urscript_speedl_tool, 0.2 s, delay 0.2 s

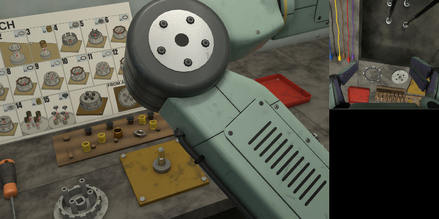R 333 348 442, 0 100 0, -86 0 -51, 120. Base. Camera 538, -1 57 82, 100 3 0

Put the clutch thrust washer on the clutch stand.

speedl(in_tool([0.000, 0.000, 0.000, 0.00, 0.00, 0.00]), a=5)
rq_move(0)
set_base([0.057, 0.000, 0.00])
